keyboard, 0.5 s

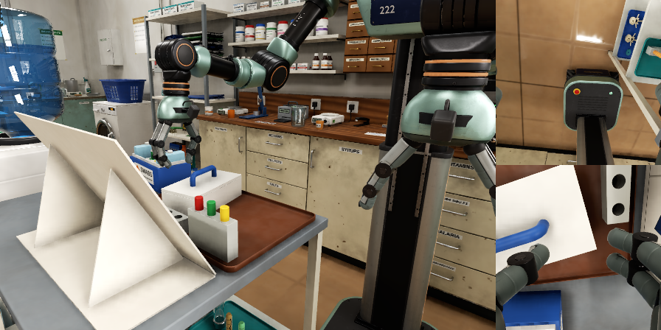R -168 197 731, -3 100 -6, -70 -7 -71, 48, tips 0 -33 146, 12 32 146, -12 32 147. L 222 163 354, 0 100 0, -80 0 60, 126, tips 0 75 145, 12 -74 147, -12 -74 147. Base. Camera 1201, 0 28 96, 100 0 0

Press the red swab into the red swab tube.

R> d51 r7 s106 q1
